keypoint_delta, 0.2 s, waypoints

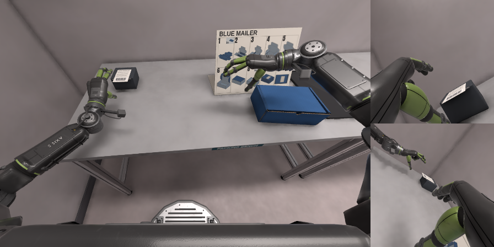R 206 321 462, -49 87 12, -84 -50 21, 96, tips 15 -10 123, 21 103 125, 4 104 125, -12 105 122, -28 103 103. L -335 377 519, -6 47 88, 4 88 -47, 96, tips 15 11 123, 24 -104 125, 6 -105 126, -10 -40 67, -21 -39 60. Base. Head 0 52. Camera 1315, 0 79 61, 100 0 0

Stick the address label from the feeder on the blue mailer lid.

R500500500497497500505502501t500500500i500503499m500499500r500499500l500500500 L499515515501465518503535482t500474501i500522501m500522499r500500500l500500500 B500500500
